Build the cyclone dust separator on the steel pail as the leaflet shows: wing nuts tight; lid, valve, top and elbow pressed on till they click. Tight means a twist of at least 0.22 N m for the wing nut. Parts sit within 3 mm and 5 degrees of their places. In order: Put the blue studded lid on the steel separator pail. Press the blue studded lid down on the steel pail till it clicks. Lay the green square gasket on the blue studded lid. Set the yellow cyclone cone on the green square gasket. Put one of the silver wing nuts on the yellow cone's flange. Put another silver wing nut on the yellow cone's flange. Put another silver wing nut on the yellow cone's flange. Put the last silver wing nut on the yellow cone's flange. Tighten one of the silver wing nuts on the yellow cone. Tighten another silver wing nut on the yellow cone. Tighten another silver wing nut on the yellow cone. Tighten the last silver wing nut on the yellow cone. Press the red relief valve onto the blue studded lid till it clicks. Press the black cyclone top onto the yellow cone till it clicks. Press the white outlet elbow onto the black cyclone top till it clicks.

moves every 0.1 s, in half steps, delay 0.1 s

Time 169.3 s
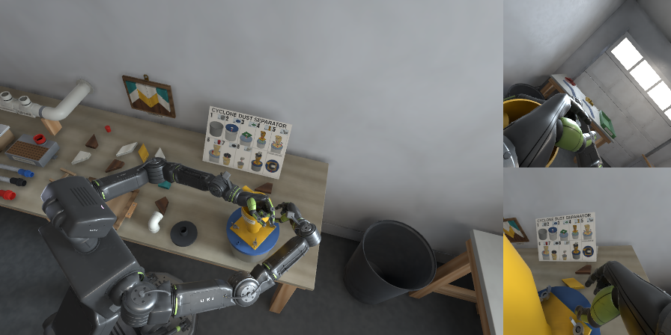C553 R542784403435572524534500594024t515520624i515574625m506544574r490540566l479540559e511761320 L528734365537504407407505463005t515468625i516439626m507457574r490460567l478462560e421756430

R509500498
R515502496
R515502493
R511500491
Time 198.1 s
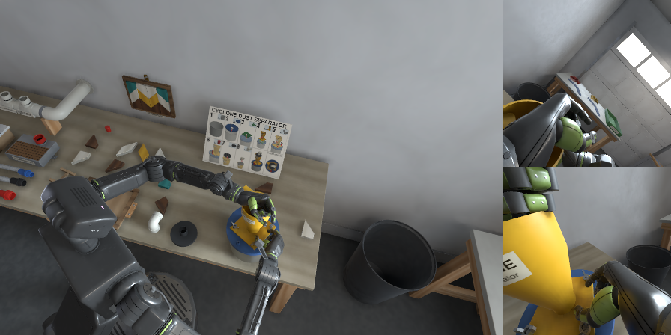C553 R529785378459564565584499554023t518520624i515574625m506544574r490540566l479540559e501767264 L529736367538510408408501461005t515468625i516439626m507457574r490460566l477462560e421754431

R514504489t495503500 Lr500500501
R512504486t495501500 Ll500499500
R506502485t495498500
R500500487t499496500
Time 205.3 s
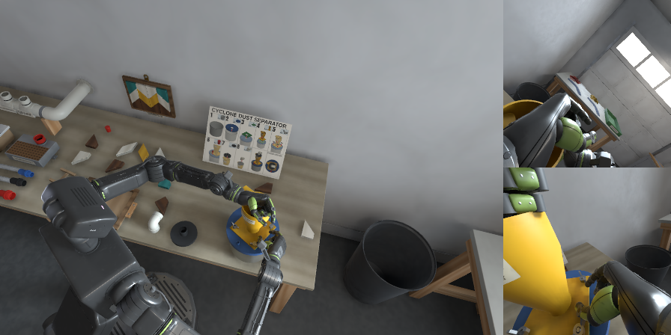C553 R532786377459564565584499554018t517525623i515574625m506544574r490540566l479540559e501766263 L529736366538510408408501462005t515468625i516439626m507457574r490460566l478461560e421754431

R500500487t497496501
R497498487t501495501
R494500482 Lr500499500
R490500477t502492501
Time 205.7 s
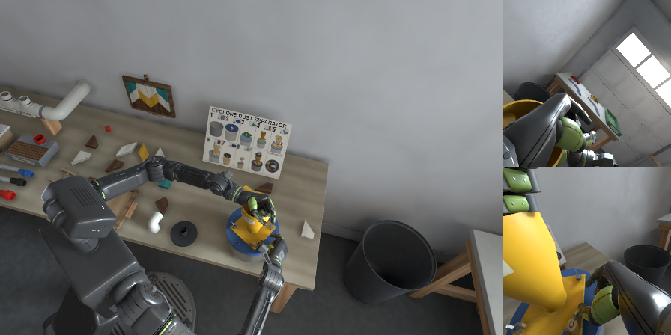C553 R532786374459564565584499554018t513526624i515574625m506544574r490540566l479540559e500764260 L529736367538509408408501462005t515468625i516439626m507457574r490460566l478461559e421754431

R485498478t502489501
R482498484t502488501 Ll499500501
R481498492t502489501
R483498498t502491501
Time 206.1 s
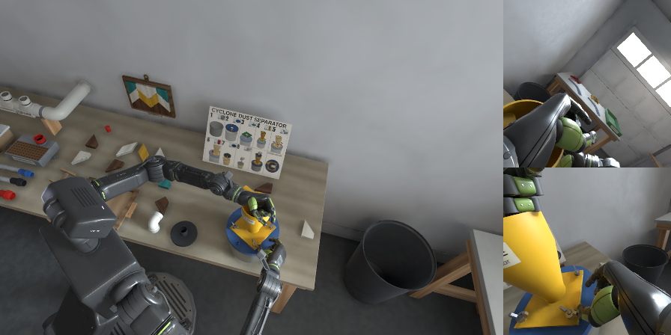C553 R530786369459564565584499554022t514522624i515574625m506544574r490540566l479540559e498759255 L529736366538510408408500462005t515468625i516439626m507457574r490460566l478461560e421754431

R484498502 Lr501500501
R483498508
R480500513
R477500516t503493501
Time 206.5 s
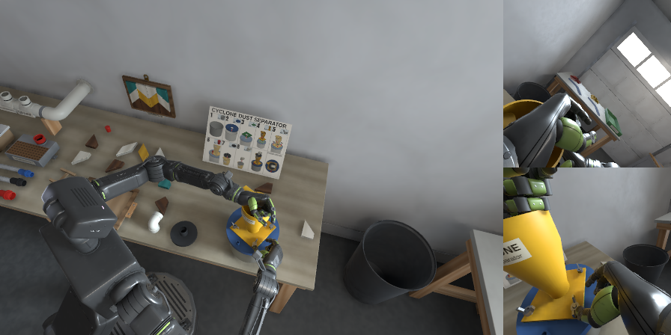C553 R527786369459564565584499554024t514519624i515574625m506544574r490540566l479540559e497757254 L529736366538510408408500462005t515468625i516439626m507457574r490460566l477462560e421754431

R478502520
R480504523t507491501
R484506525
R485508527t511491502
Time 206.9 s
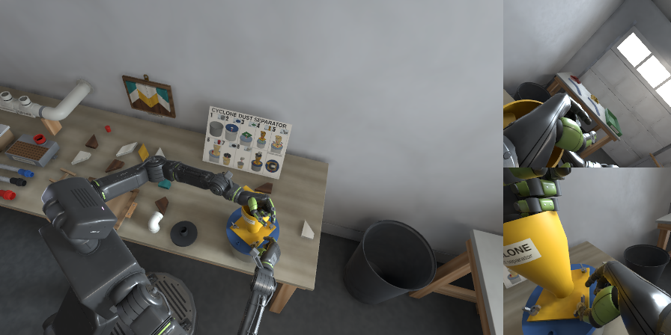C553 R525785370459564565584499554023t509521623i515574625m506544574r490540566l479540559e498759255 L529736366538510408408501462005t515468625i516439626m507457574r490460566l477462560e421754432

R487510526t513491502 Lr501500500
Rt516493502 Ll501499501
Rt518496502
Rt520498501
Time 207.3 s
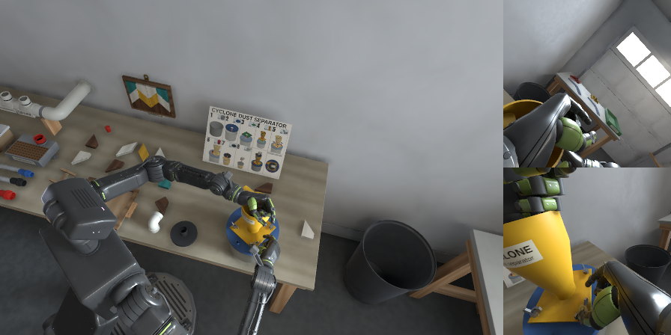C553 R525785372459565564583499555029t507515624i515574625m506544574r490540566l479540559e498761257 L529736366538510408407501462005t515468625i516439626m507457574r490460566l477462560e420754432

Rt521499501
R486508518t522500501
Rt523502501
Rt524503500
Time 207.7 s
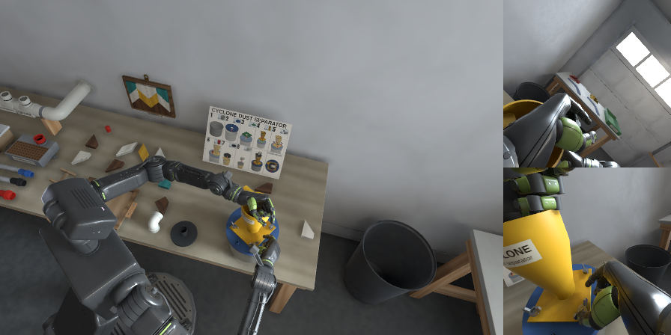C553 R525785372458565563583499556029t508514624i515574625m506544574r490540566l479540559e499761257 L528736366537510408407501462005t515468625i516439626m507457574r490460566l478461559e420754432

Rt525504500 Lr500499500
Rt526505500
Rt526506499
R491504517t526507499 Ll500499502
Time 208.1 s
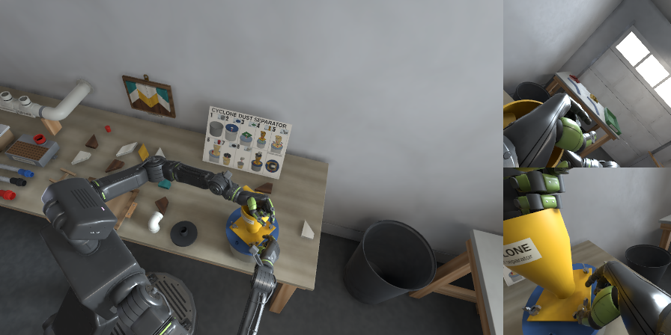C553 R524785372458565563583499556029t510515624i515574625m506544574r490540566l479540559e498761257 L528736366537510408407501463005t515468625i516439626m507457574r490460566l478461559e420754432

R494502512t527508499
R501500504t527509498
R507486499t525509498
R510470497t522510498 L502538493r501500500
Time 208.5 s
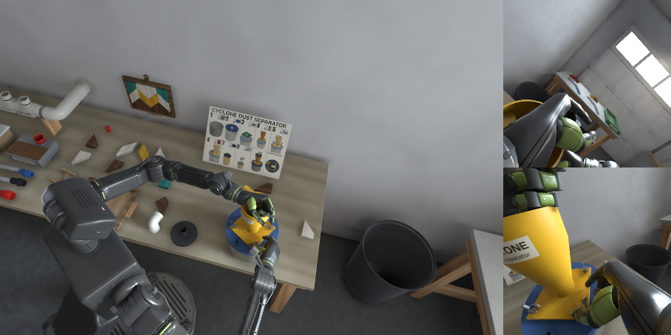C553 R525786371458565563583500556029t516515625i515574625m506544574r490540566l479540559e498760256 L528736366537510408407501463005t515468625i516439626m507457574r490459566l478461560e420754432

R508462497t518512497 L502522493
R508470494t495501500 L503504495
R505478493t485496502 L503476495
Rt484495502 L499450493
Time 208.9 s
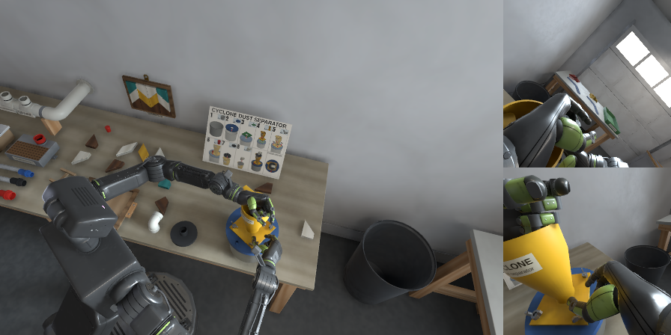C553 R526780370458564564584500555019t535524623i515574625m506544574r490540566l479540559e498757255 L528736366537508407407500463005t515468625i516439626m507457574r490460566l478461560e421754431

Rt487497500 L498442491e506484495
L495458494r499500500l501500500
L494476499l501501499
L494486502e500494500
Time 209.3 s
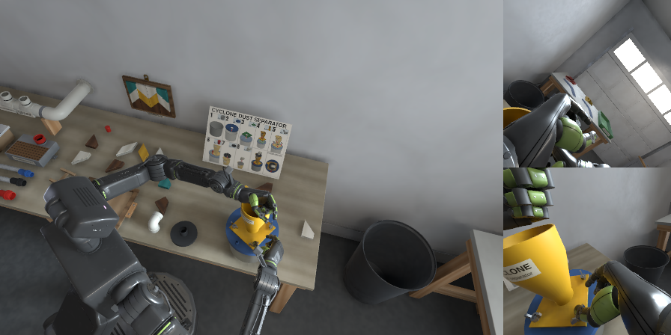C553 R527779369458564565584500554024t516520624i515574625m506544574r490540566l479540559e498756254 L529727365537502407407500463005t515468625i516439626m507457574r491460566l478460561e422751431

R497498502 Le500494500
Ll500500499
hold
hold
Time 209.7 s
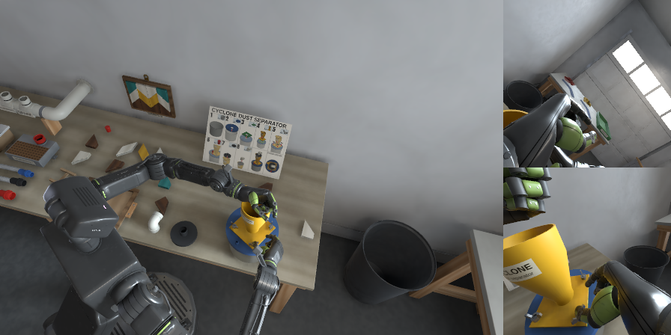C553 R527779370459564565584500554024t515519624i515574625m506544574r490540566l479540559e498756254 L529725365537500407407500463005t515468625i516439626m507457574r490460566l478461560e422750431

hold
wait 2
R493496498
hold
R494496499
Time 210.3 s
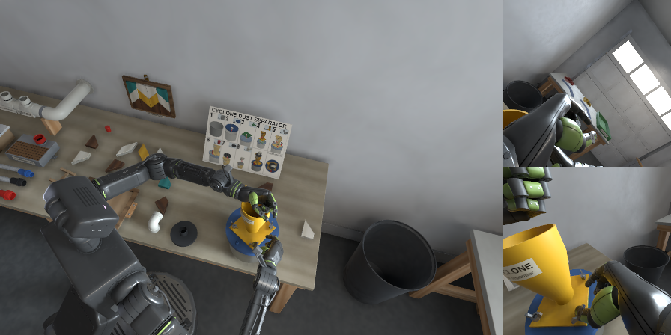C553 R527779369459564565584500554024t515519624i515574625m506544574r490540566l479540559e498755254 L529725365537500407407500463005t515468625i516439626m507457574r490460566l478461560e422750431

hold
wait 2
R496498501e500510503
Re497528505
Re495546509
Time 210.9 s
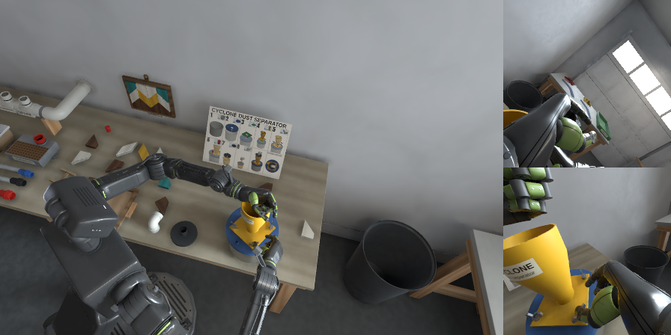C553 R526779369459564565584500554024t515519624i515574625m506544574r490540566l479540559e498756254 L529725365537500407407500463005t515468625i516439626m507457574r490460566l478461560e422750431

Re491556512
R496498501e490566520
Re488570527
Re488572533
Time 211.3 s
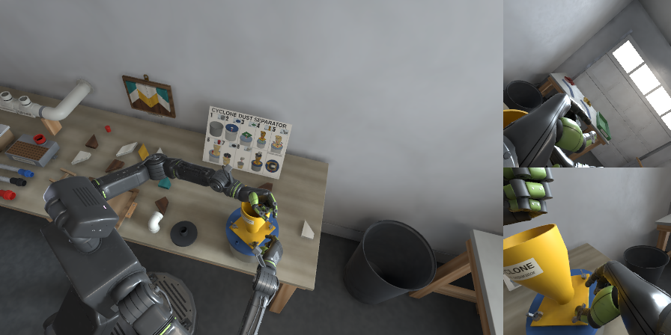C553 R526779369459564565584500554024t515519624i515574625m506544574r490540566l479540559e496767256 L529725365537500407407500463005t515468625i516439626m507457574r490460566l478461560e422750431

R497500500e486572537
Re485568542
hold
R496496501500500500500e497514512
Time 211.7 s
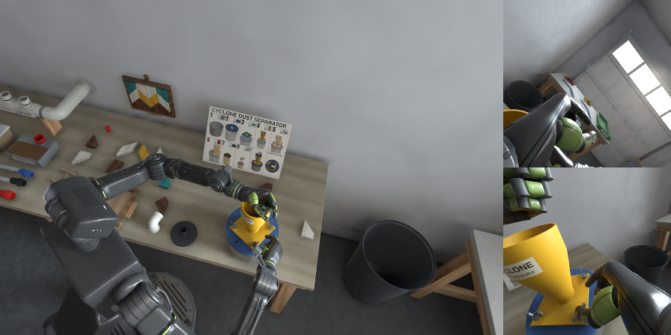C553 R526779369459564565584500554024t515519624i515574625m506544574r490540566l479540559e493782264 L529725365537500407407500463005t515468625i516439626m507457574r490460566l478461560e422750431

hold
hold
hold
Re504486492
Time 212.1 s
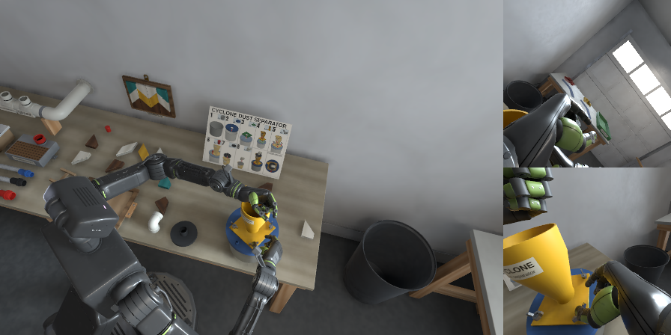C553 R526779369459564565584500554024t515519624i515574625m506544574r490540566l479540559e492784265 L529725365537500407407500463005t515468625i516439626m507457574r490460566l478461560e422750431

Re510460474
Re514440463
R497496500e514436466
Re513436472
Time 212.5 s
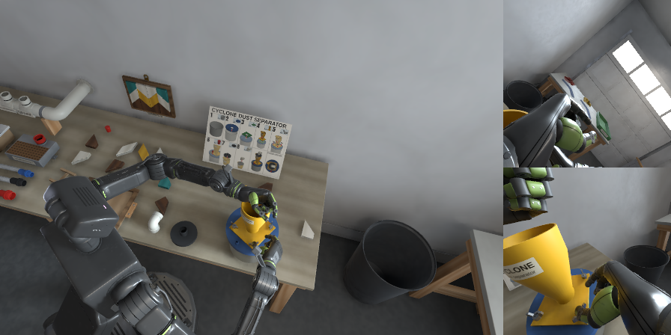C553 R526779369459564565584500554024t515519624i515574625m506544574r490540566l479540559e494776261 L529725365537500407407500463005t515468625i516439626m507457574r490460566l478461560e422750431

Re511436476
Re510442484
hold
R499498498
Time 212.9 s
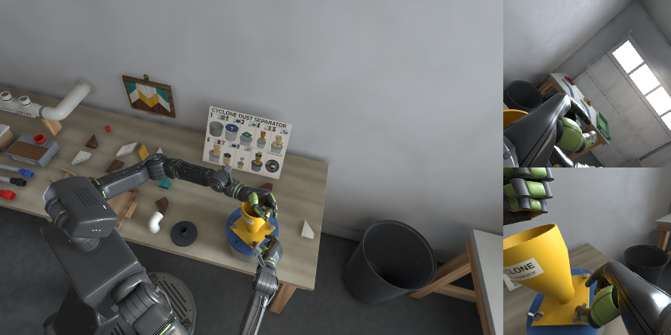C553 R526779369459564565584500554024t515519624i515574625m506544574r490540566l479540559e497763255 L529725365537500407407500463005t515468625i516439626m507457574r490460566l478461560e422750431

hold
hold
hold
L487480503t500501500i500499500
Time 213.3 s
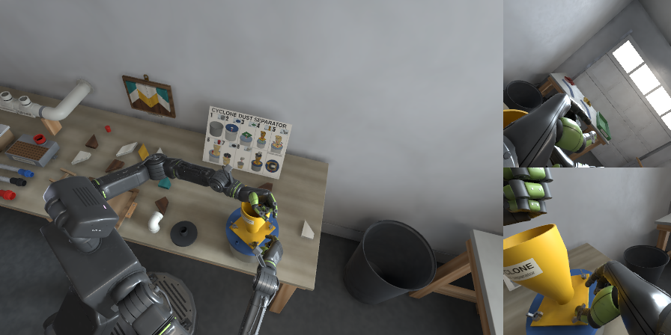C553 R526779369458564565584500554024t515519624i515574625m506544574r490540566l479540559e497762255 L529725365537500407407500463005t515468625i516439626m507457574r490460566l478461560e422750431

L478460505503498500500t500504500i499496500
L469434509503496500500e488450520
L460416511504494502500t500504500i499495500e485444522
L453406514505494503500t500505500i500495500e480442520
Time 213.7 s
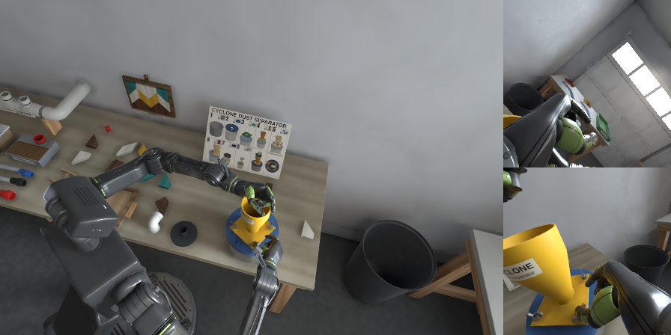C553 R526779369458564565584500554024t515519624i515574625m506544574r490540566l479540559e497762255 L525715367539502408408500461010t515471625i515435626m507457574r490460566l478461560e420745434

R497494500t500501500i500499500e503498500 L448404515505492503500e479436522
R503480500501496502500t500505500i501495500r500500499e506500508 L441412519509486505500t500505500i500495500
R508460501505492503500t500503500i500497500r500499500 L432426520513480510500t500504500i500496500
R517440502508488507500t500509499i501490498m500500499r500500499l500500499 L430458522517476515500t500504500i500496500
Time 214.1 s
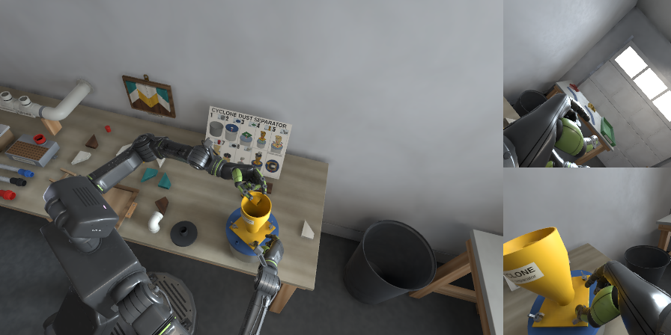C553 R527776369457563564583500556020t515522624i516571625m506544574r490540566l479540559e497761255 L514697371547509412412499453019t515477625i515430626m507457574r490460566l478461560e414731439

R523420500509486508500t499503500i499497500m500500501r499500500l500499500 L435486521518474516500t500503500i500497500
R528408501510482510500t500508498i500491498m500500499r500500499 L441510519516474518500
R530402502511480511500t500501501i499499501m500500501r500500501l500500501 L446526515516472518500
R528398503513478513500t501504499i501496499m499500500r501500500l500501500 L450540514518472519500
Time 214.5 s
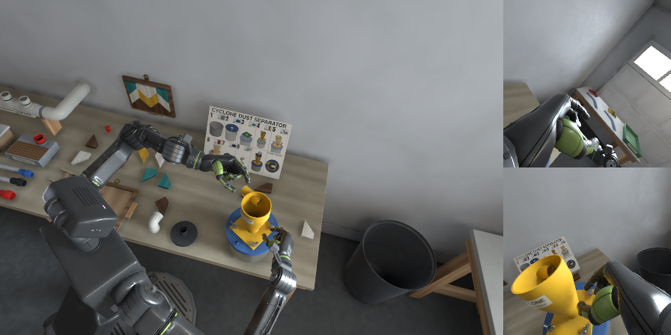C553 R532759369445555563576501565009t515529623i515564624m506543573r490540565l479539559e501764263 L502696376561526425423496436024t515480625i515426626m507457574r490460566l478461560e405720444

R519398505513478513500t501513497i502487496m500500497r500500497l500500498 L451546513518474519500e474464503
R504406512514476514500t500501500i500499500m500500501r499500500l501500500 L454554513518472519500e479466499
R489416519515474516500t500507499i500494499m500500499r500500499l500500499 L454560513518472519500e488472494
R473434527512472519500t499495503i499506503m500500502r500500502l500500501 L460570514516474518500e497482492
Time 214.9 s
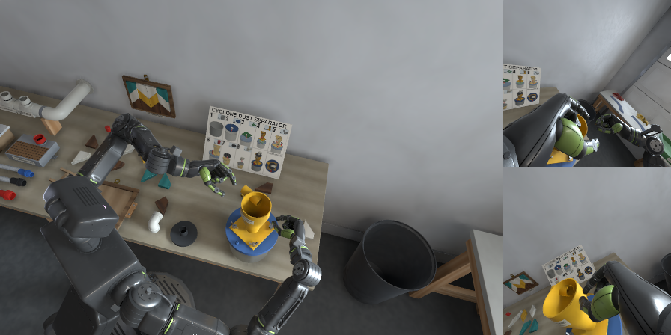C553 R535738371429543556563502578001t516535622i516558623m506543573r490540565l479539559e509762279 L492708380571543444439496421024t515480625i515426626m507457574r490460566l478461560e399712445

R458446533512472519500t500504499i500497499m500501500r500501500l500500499 L468578515516474518500e504488492
R444462539510472520500t499496501i499504501m500500502r500500501l500500501 L478590515514476517500e515500490
R433474540509472521500m500500501 L488598514512480516500e522512493
R422484543509472521500i499503502 L500604516510484513500e528528496
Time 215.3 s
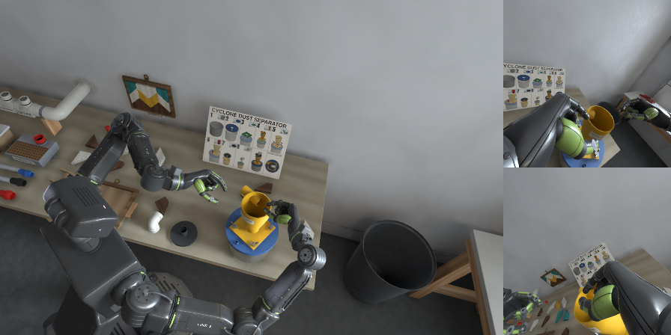C553 R525727378414527542545503589002t515535623i516559624m506543574r490540565l478539559e513761293 L487727384573557463456498410024t515480625i515426626m507457574r490460566l478461560e399710443

R415492547509474521500t500499501 L511604514506488508500e528540501
R410494551510472523500 L518602514504492505500e530550499
R412496549509472521500 L524600511502496503500e529552498
R419506543508476519500 L526602513501498504500e527574502
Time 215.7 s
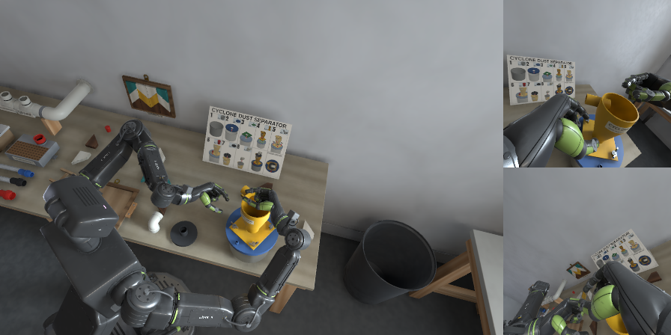C553 R507725387404510524525502597005t515532624i515561626m506543574r490540566l478539559e511767303 L490749388573562471463500407024t515480625i515426626m507457574r490460566l478461560e405718443

R432516536507480515500 L526602513500498503500e525606503
R459524522505488509500 L523594510501496502500e522608498
R483524508e493518511 L520580510e512592496
R494516499e496506495 L515558506501498502500e505572496
